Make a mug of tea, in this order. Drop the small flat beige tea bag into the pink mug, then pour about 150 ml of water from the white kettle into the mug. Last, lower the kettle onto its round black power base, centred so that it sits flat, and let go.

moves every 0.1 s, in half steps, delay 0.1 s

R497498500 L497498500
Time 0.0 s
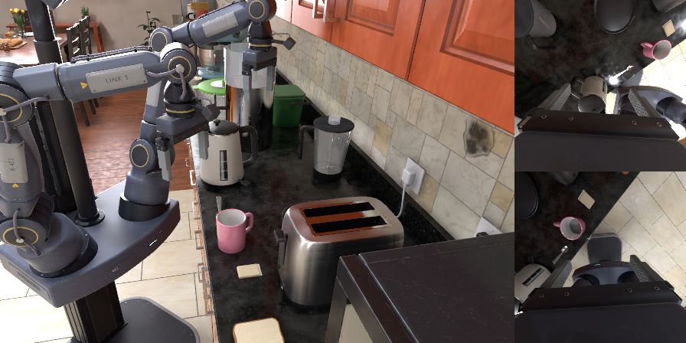C530 R463601428500600501446501416110e388553409 L505583508500600500446500416110e436554532

R499500499500498497500
R503504497500496494500
R508514491498490490500 L496498499
R517524485495484485489
R523534481495480479500
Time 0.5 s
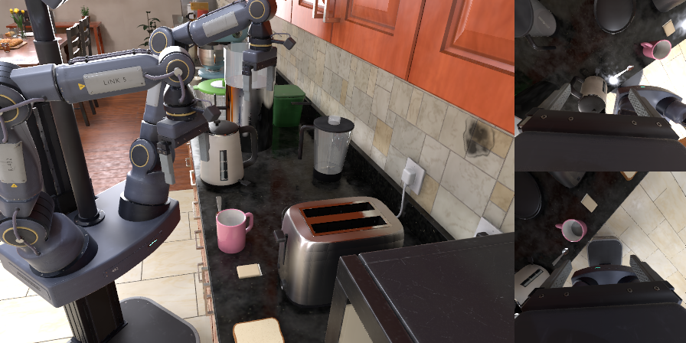C530 R465603427505600500450503413103e387553408 L505583508500600500446500416110e436554532

R529546478495476473469
R529556478495474470500
R529564478495474470500
R528570479495474470500
R528576479495474470500
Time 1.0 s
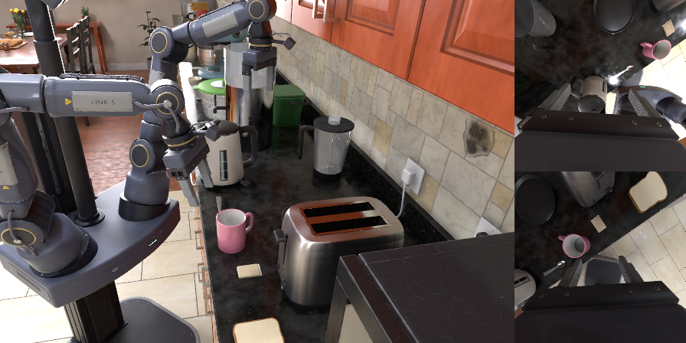C530 R473617422528596499472508404068e382552404 L505583508500600500446500416110e436554532

R526580481495474470500
R525584482495474470500
R526584484495472470500
R528582485495472470500
R531576488495474470500
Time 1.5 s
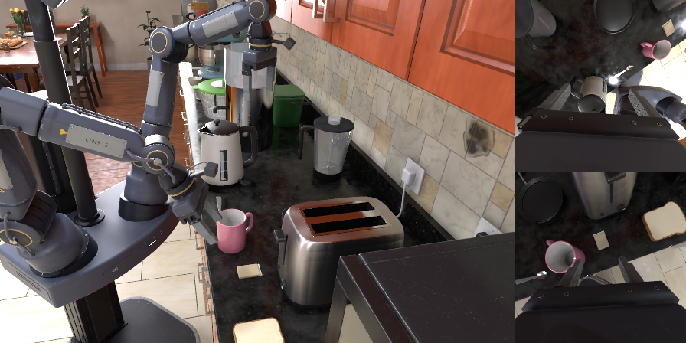C530 R481639417551586505498507400068e381553400 L505583508500600500446500416110e436554532

R529572492496474472500
R530564495496478475500
R531558496496480477500
R528546499497486483500
R521532498498492490500
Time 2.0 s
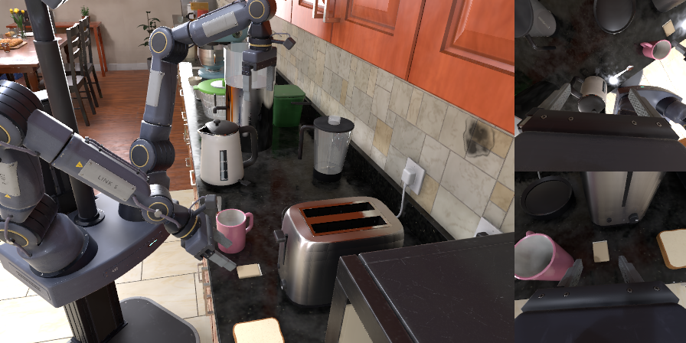C530 R490656415567573514519502402068e394558397 L505583508500600500446500416110e436554532

R513516501
hold
hold
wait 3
R497496500
hold
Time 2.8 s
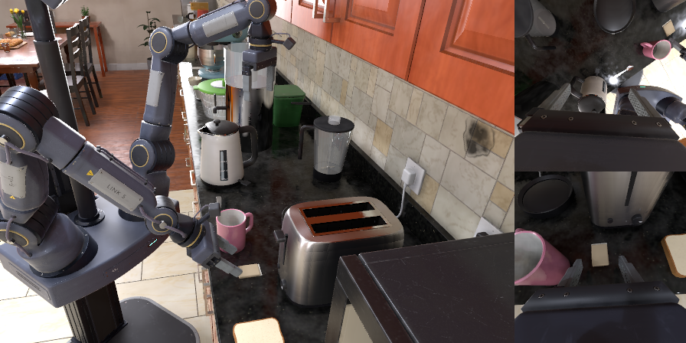C530 R492659415569571515521501402068e400560397 L505583508500600500446500416110e436554532

hold
R499500499
R504506501
R511514502
R519522506
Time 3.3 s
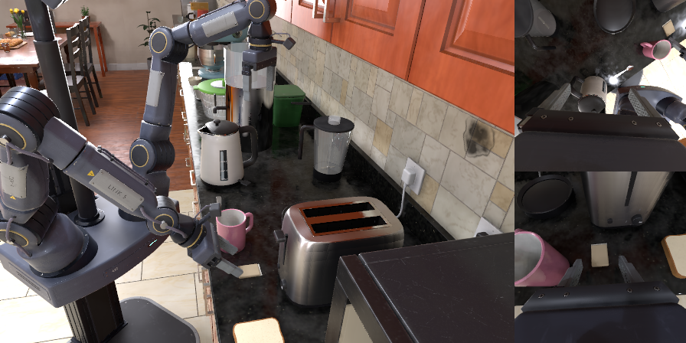C530 R493660415569571515521501402068e400560397 L505583508500600500446500416110e436554532

R523526508
R521524506
R517518505500500500463
R511512502
R507508501
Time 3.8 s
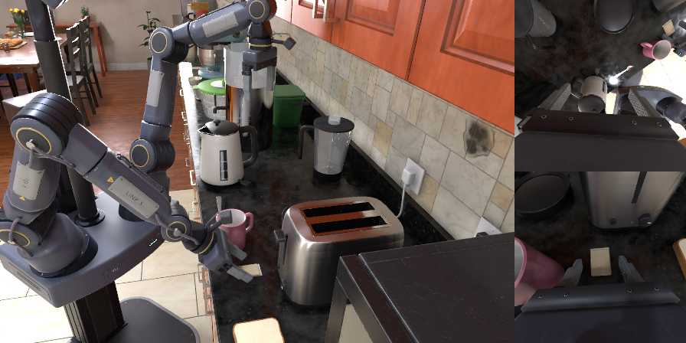C530 R499666417568571516521501402068e408564400 L505583508500600500446500416110e436554532

R503504500
hold
hold
hold
hold
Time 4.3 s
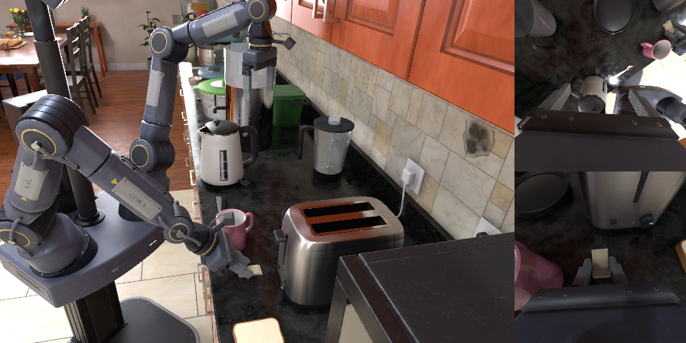C530 R500667417568571516521501402033e410565400 L505583508500600500446500416110e436554532

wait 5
R496490499
R496474499
R494448500
R496424502499500501500
R493406504499500507500
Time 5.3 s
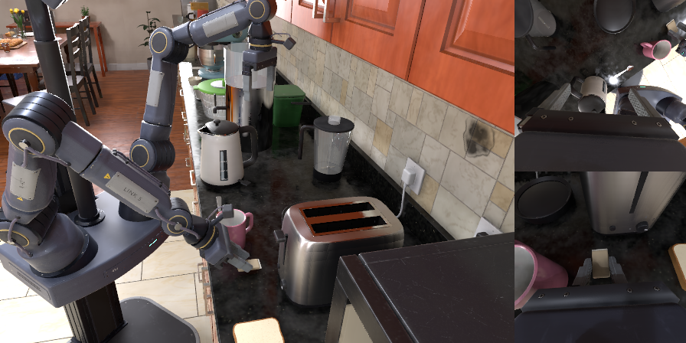C530 R499660417568571515521501402032e406563398 L505583508500600500446500416110e436554532

R492394509498500511500
R486394515496500516500
R482394525495500520500
R478408535495500526500
R479422543494500530500
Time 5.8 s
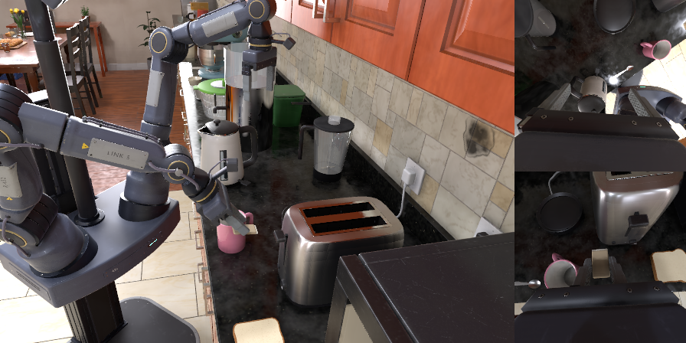C530 R496633421558580513521500402032e392558394 L505583508500600500446500416110e436554532

R479446552494500533500
R476472560494500536500
R475508562493500537500
R476540557491500536500
R479560549494500530500
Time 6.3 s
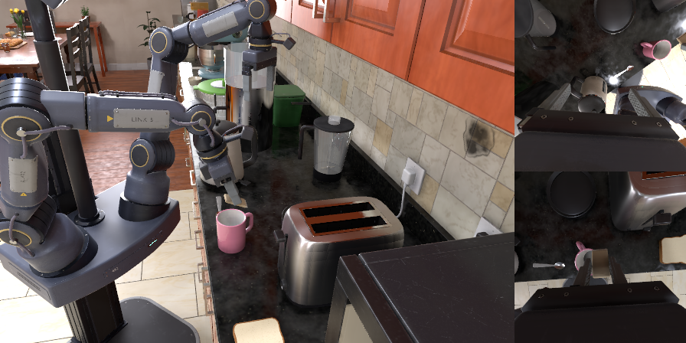C530 R491626435531595507521501402032e398558402 L505583508500600500446500416110e436554532

R483564536496500521500
R485552525498500514500
R491534513499500507500
R495516506
hold
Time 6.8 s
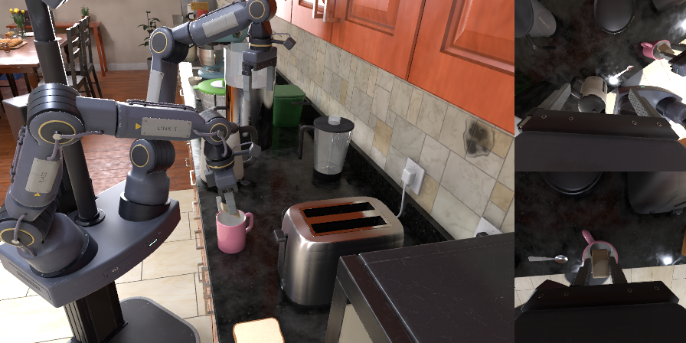C530 R488639443516599504521501402032e409562408 L505583508500600500446500416110e436554532

hold
hold
hold
R499498499500500500533
hold
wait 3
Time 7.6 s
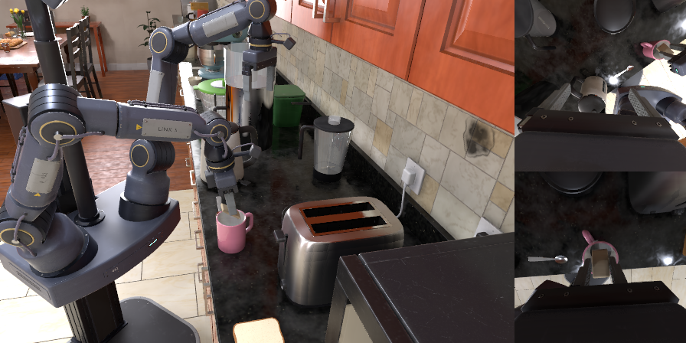C530 R488639443516599504521501402035e409562408 L505583508500600500446500416110e436554532

hold
hold
hold
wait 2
R493490493 L501502496498502496500
R490478485 L505510491497504492500
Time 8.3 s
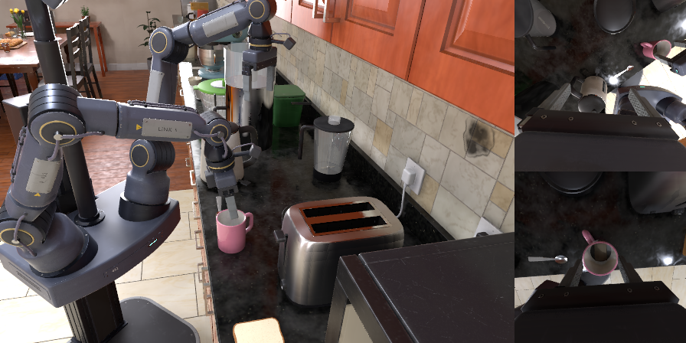C530 R488639443516599504521501402065e409562408 L505583508500600500446500416110e436554532

R481460468500504500500 L514520488492506485500
R472444451500510500500 L525532482488508478500
R460436432500516500500 L535540478484510474500
R454434421500522500500 L540546475482510469500
R449440414500528500500 L544550476479510467500
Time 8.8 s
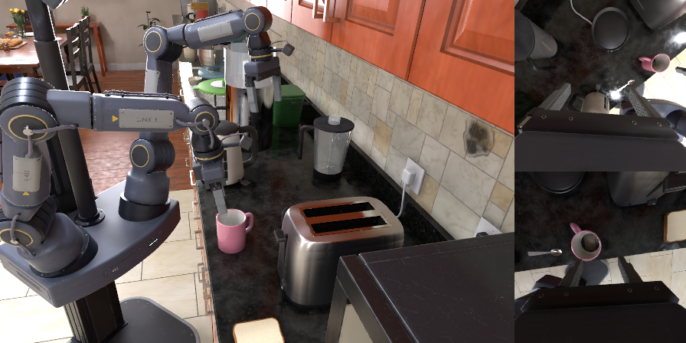C530 R482627431517599503513501401065e400558403 L512591504517598490440502420110e431554535

R449448417500530500500 L543550477478508468500
R467470447500518500500 L525530488485504481500
R485488478499508501500 L508510494494502492500e498504514
hold
Le506508517
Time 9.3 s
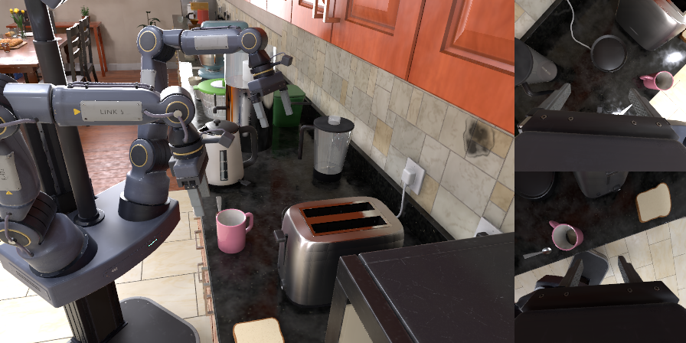C530 R474618417517599500496501400065e387555399 L519599500533592477437503422110e426554538

hold
Le508508518
hold
Le509510520
Le509510520
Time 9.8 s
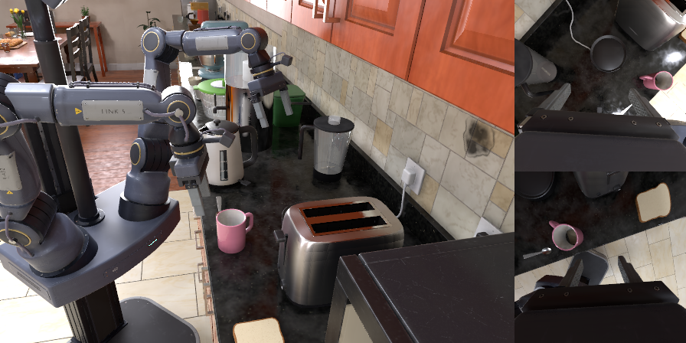C530 R474618417517599500496501400065e388555399 L519600500533592477437503422110e428556542

Le511510521
Le510510518
Le512512519
Le513514521
Le516516524
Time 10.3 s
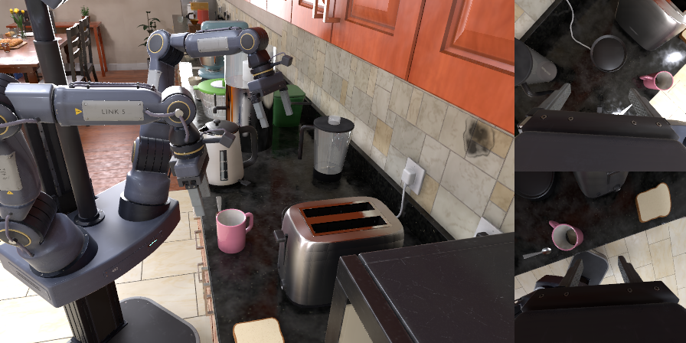C530 R474618417517599500496501400065e388555400 L519600500533592477437503422110e430559547

L497498500e519518526
Le521520528
Le522522529
R490494488500504500500 L503508497496500496460e524528533
R473480453500516500500 L522532491487502485460
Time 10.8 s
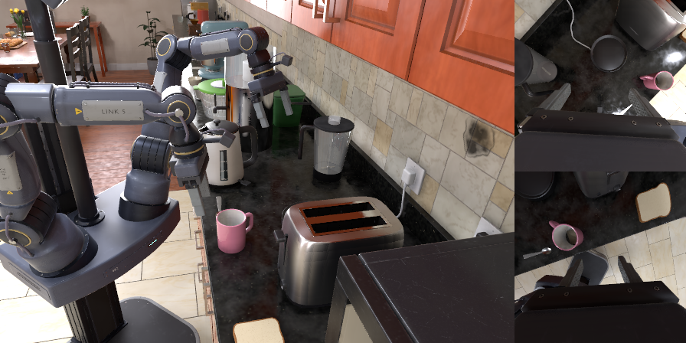C530 R474618417517599500496501400065e388555400 L520600500533591477437503422110e435564554

R455468417501526499500 L541558486479502475460e504538548
R444468399501530499500 L546568483475498471500
R443472397500532500500 L546572486476494470472
R443478397499532501500 L547574494479486470500
R441478396500532500500 L544578503482480469500
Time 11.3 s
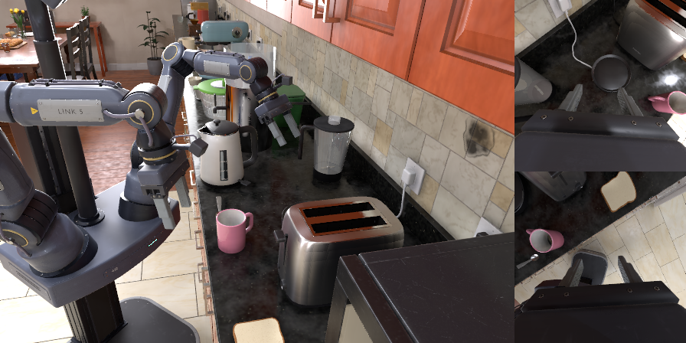C530 R462611395517599496472501404065e375554396 L531616497552577463439503421066e437572564

R439480396500532500500 L538576509489476473500e489466462
R443482406500530500500 L530566515496474477500
R455486428499522501500 L519548515501478484500
R466488443499518501500 L509536517504482490500
R472488454500514500500 L505532513504486496500
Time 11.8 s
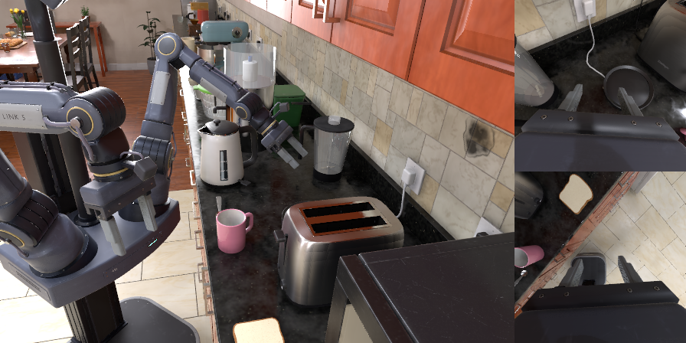C530 R449607372515599493450501414065e365554395 L539633499572563471457508410066e435562551

R473488456500514500500 L505536513506486497500
R470486450500516500500 L503528520508482494500
R465482437499522499500 L501532531517474494500
R467480442499522499500 L497532533523472496500
R476484458500516500500 L490538537527470501500
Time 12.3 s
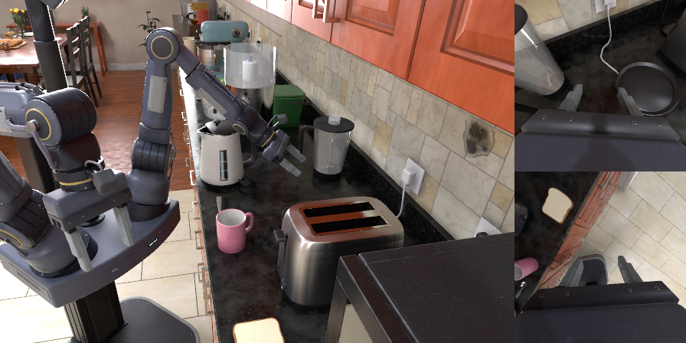C530 R442603358514598490436501423065e362554395 L540642505578561491474519405066e438551516

R488490481499508501500 L486532536527472503500
R493496493 L481528535527474506500
L478522535529474508500
R497498503500500500500 L476516535531474510500
L474510531530476512500
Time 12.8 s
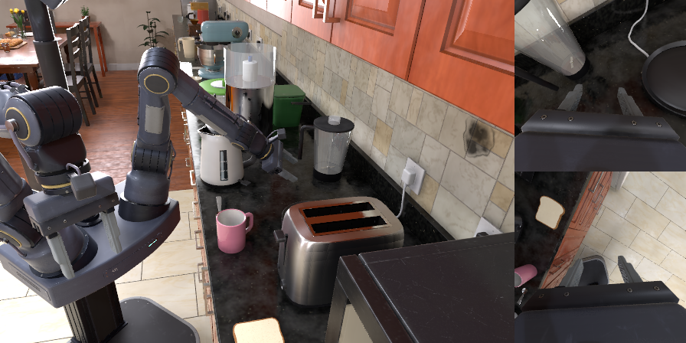C530 R439602353513599489432501427065e362554395 L536649514574563525496542409066e442559475

L471508531529476513500
L470506529529476513500
L468504528529476513500
L467502527529478513500
L467500527530478515500
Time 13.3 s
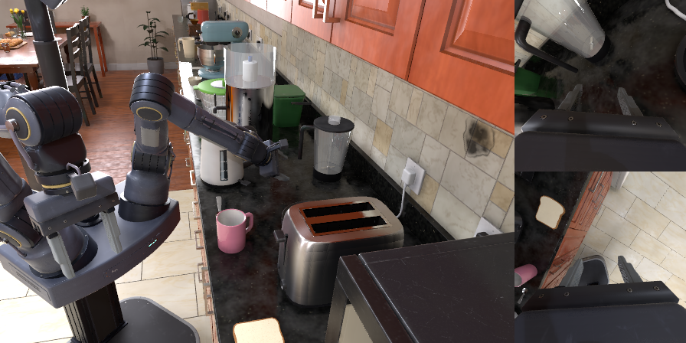C530 R439602353513599489432501427065e362554395 L529651521558560556507564424066e441569457

L467498527530476515500
L465496525529476513500
L465494522529476513500
L464492521529476513500
L464490521527476515500
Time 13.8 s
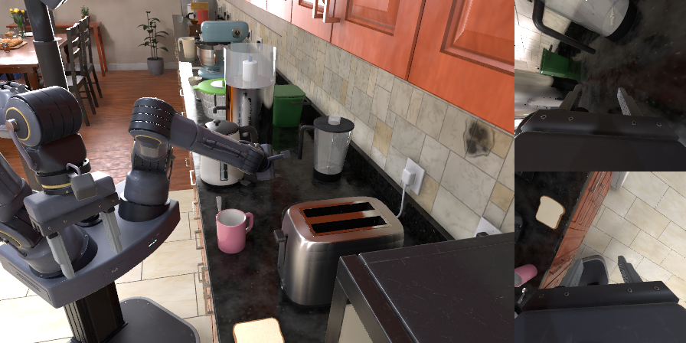C530 R439602353513599489432501427065e362554395 L520650527536547580512583446066e442580446

L464490521526476513500
L462488520526474513500
L462486517527474512500
L464486515526474513500
L462484517526472513500
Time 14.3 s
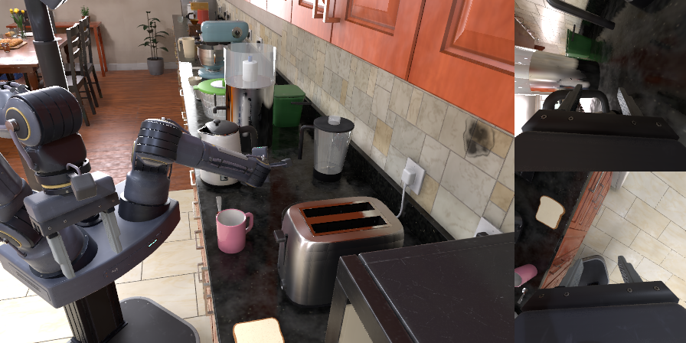C530 R439602353513599489432501427065e362554395 L511647531512529595511595470066e446590440

L462484517526472513500
L461486515526470513500
L465486511522472512500
L468486511520474511500
L475488509516482507500
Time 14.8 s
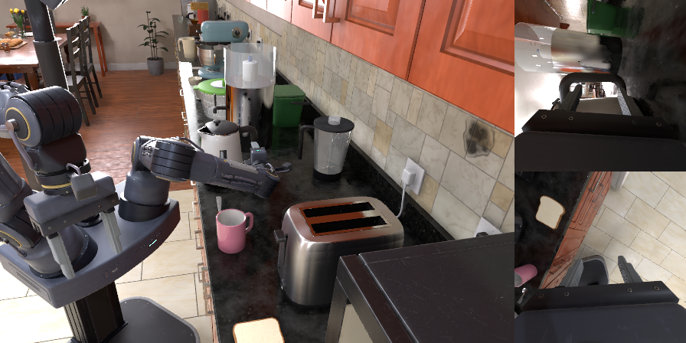C530 R439602353513599489432501427065e362554395 L501643534485507599504600493066e454600437

L480492506510488504500
L489496503506492503500
hold
hold
hold
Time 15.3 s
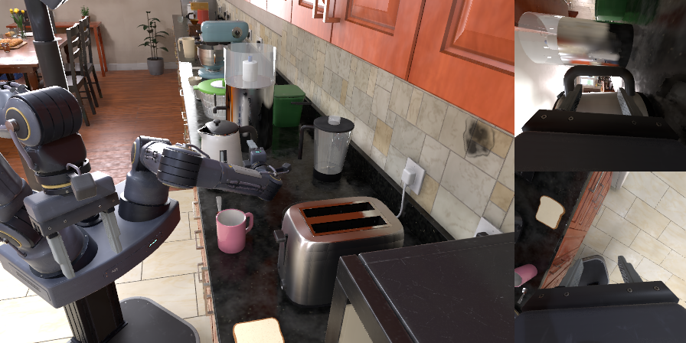C530 R439602353513599489432501427065e362554395 L498642535476500597500600501066e457605437

L499498501
hold
R500498503
L499498504
R500498503
L497498503
hold
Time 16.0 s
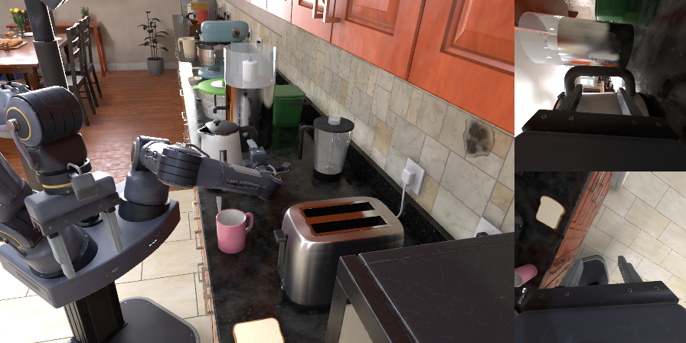C530 R440602354513599489432501427065e362554395 L498642535476500597501600500066e457605437

hold
L496500513
L492500523
L488500536
L487500543
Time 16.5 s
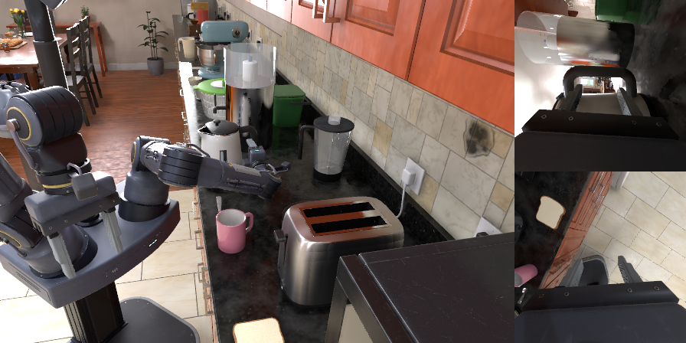C530 R440602353513599489432501427065e362554395 L497642537476500597501600500066e458604438

L489500541
L491500536500500500540
L494500527500500500540
L494500519500500500540
L496500510500500500540
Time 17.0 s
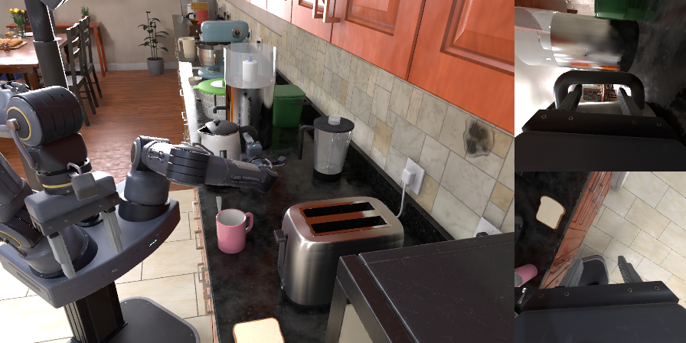C530 R440602354513599489432501427065e362554395 L495642546476500597500600501066e462605440

L499498504500500500540
hold
hold
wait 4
L499494501499502501500
L500486500499504504500
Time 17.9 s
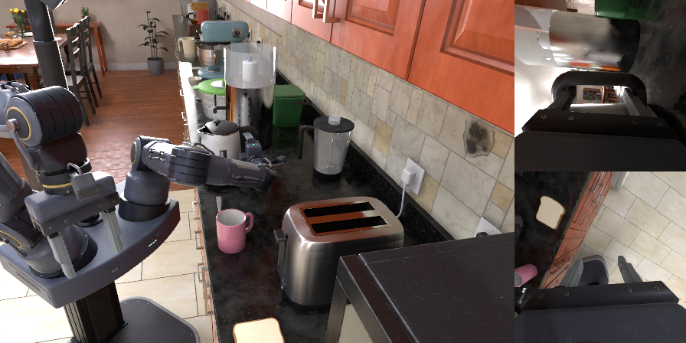C530 R440602354513599489432501427065e362554395 L495642548476499597501600501087e463605440

L501472499497506509500
L504456498498508511500
L511446497498516511500
L524442495498524511500
L536444490499532510500
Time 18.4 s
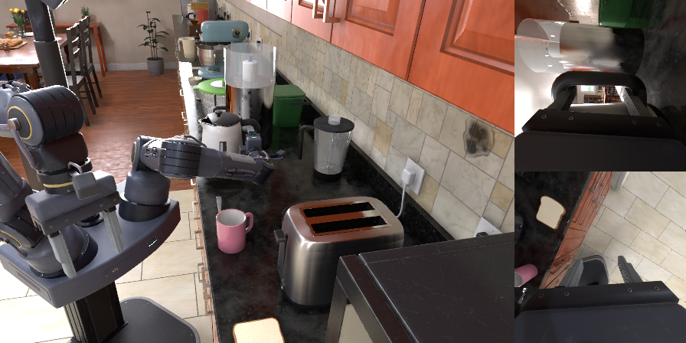C530 R440602354513599489432501427065e362554395 L497634547486500599498600500087e458600439

L542448487499534507500
L548450481499538507500
L546452477502538507500
L547454470502538507500
L547458467502536507500
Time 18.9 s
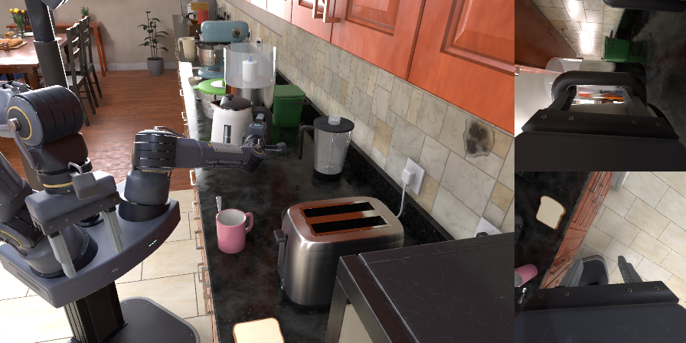C530 R440602354513599489432501427065e362554395 L509622543519499598497600501088e445594437

L547460462502538507500
L542462458502538507500
L539464452502538507500
L537468449503538506500
L534470447503538506500
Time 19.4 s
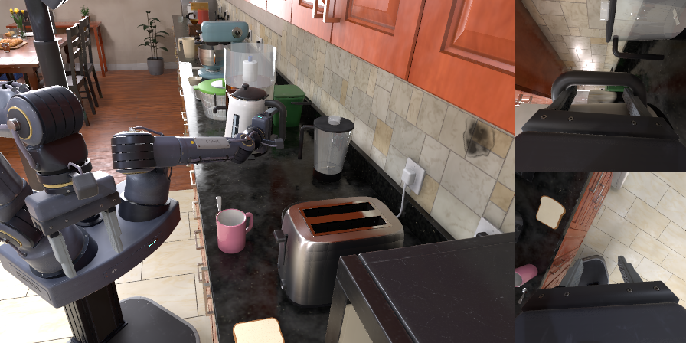C530 R440602354513599489432501427065e362554395 L521613532552500585497600501088e433594434

L533470441506538505500
L529472440506536505500
L528474438504536504500
L523476434504536504500
L520478429507538504500
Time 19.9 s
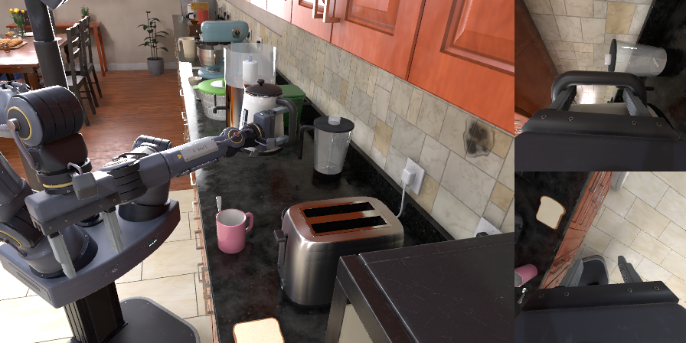C530 R440602354513599489432501427065e362554395 L530607516578500562499600502088e426609427

L516478424507538504500
L513478422507540504500
L510482419507538504500
L507484416507538501500e479500499
L504486414507538501500e472484501
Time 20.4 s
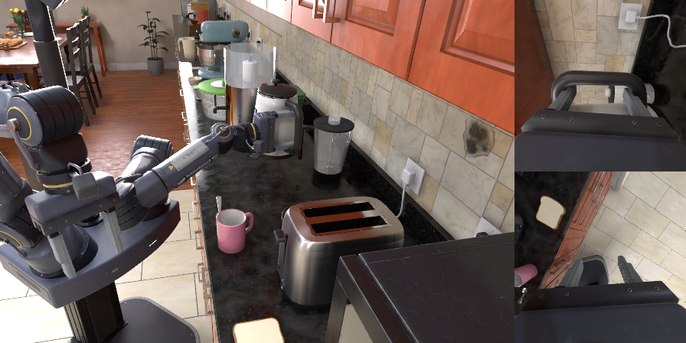C530 R440602354513599489432501427065e362554395 L534604495595500531499600503088e425625424

L499486417507538501500e470472502
L495488418507538501500
L490488417507540501500
L489492418507538501500
L486494421507538501500
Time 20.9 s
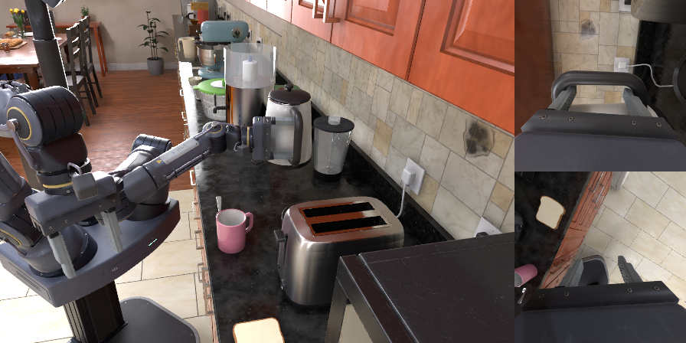C530 R440602353513599489432501427065e362553395 L534602473600499496501600504088e419621424

L485494428506534500500e493498502
L485494440507530498500
L487494458507520498500
L489492473507514498500
hold
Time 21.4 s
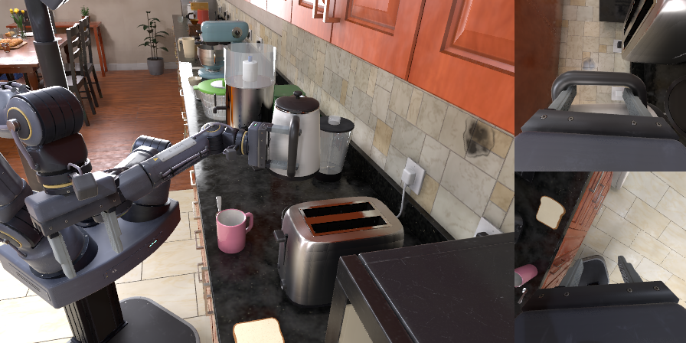C530 R440602353513599489432501427065e362554395 L531602457596499471502600503088e416619425

L497492500
hold
hold
hold
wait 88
Le492474506
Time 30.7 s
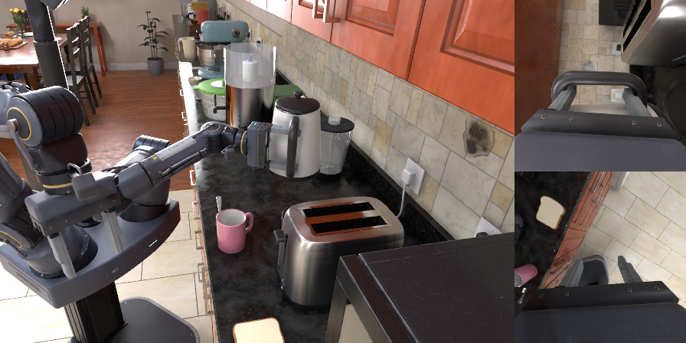C530 R440602353513599489432501427065e362554395 L530602456595500469501600503088e416618425

Le474430519
Le464402532
Le467400541
Le472400548
Le478406553
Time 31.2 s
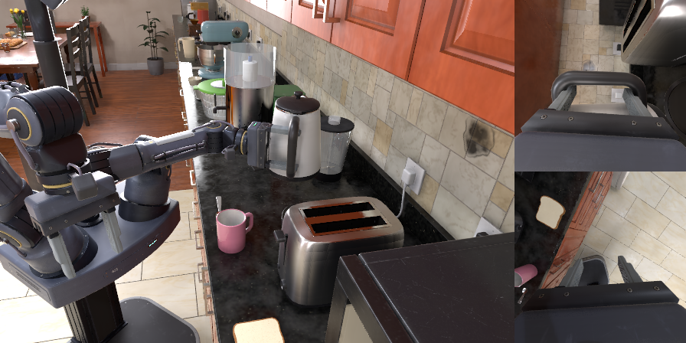C530 R440602353513599489432501427065e362554395 L530602456595499469502600503088e409601431

Le484412559
Le489414564
Le495422564
Le501428566
Le504432569
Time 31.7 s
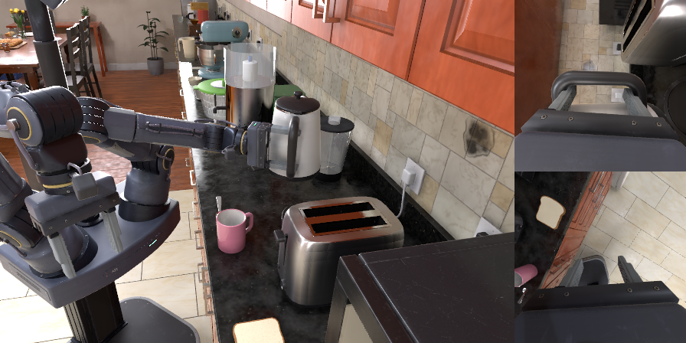C530 R440602354513599489432501427065e362554395 L530602456595499470502600503088e405577446

Le508438570
Le514442573
Le515448574
Le519454576
Le524458577
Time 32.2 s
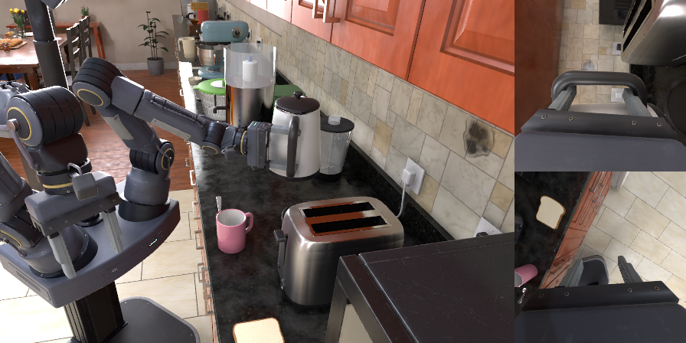C530 R440602354513599489432501427065e362554395 L530602456595500470501600503088e408561465

Le527462577
Le529468577
Le534472578
L496494499e534478575
L489492495506504497500
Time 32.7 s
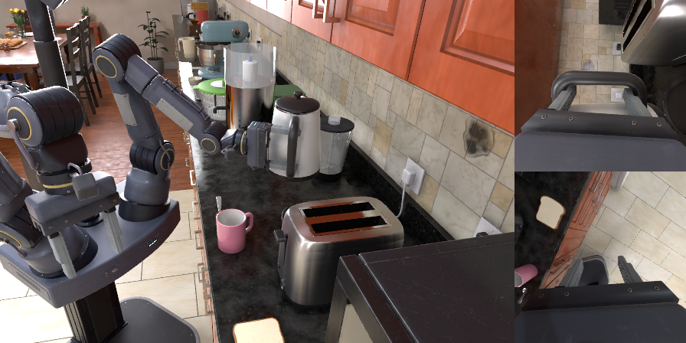C530 R440602354513599489432501427065e362554395 L530602456595500470501600503088e415552486

L475490485504506498500
L455488469503508497500e463500504
L435488455503508497500
L420486442503510497500
L413484432503512497500e418516489
